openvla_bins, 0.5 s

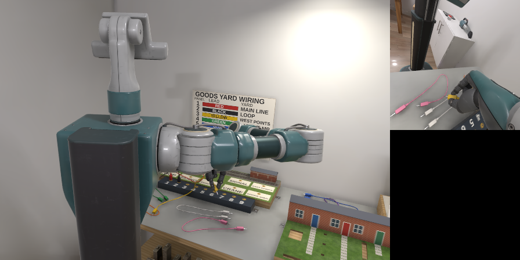R 76 211 1132, 1 98 20, -94 8 -32, 1, tips 15 35 125, 16 57 127, 7 45 63, -10 43 56, -22 41 51. Camera 675, 2 -95 -30

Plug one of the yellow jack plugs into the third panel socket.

86 106 201 208 123 156 1 130 137 124 130 120 123 128 128 128 128 128 128 128 128 128
